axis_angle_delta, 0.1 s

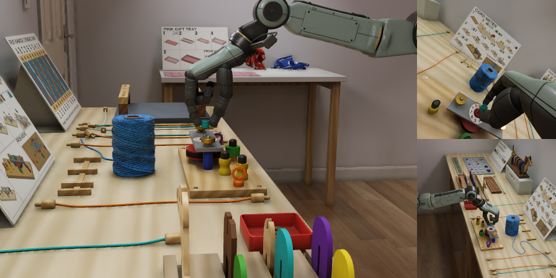R 609 66 110, 6 1 -100, 99 12 6, 4, tips 20 40 148, 21 73 150, 8 53 83, -13 50 73. Camera 514 1228 318, 7 -97 -21, -100 -8 1

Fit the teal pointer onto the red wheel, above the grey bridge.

position: 0.1 -0.1 -0.9; rotation: -0.88 -0.41 0.22 0.3; gripper: 0.0; thumb: 0.0 0.3 -0.1; index: 0.0 -0.3 -0.1; middle: 0.0 0.0 0.0; ring: 0.0 0.0 0.0
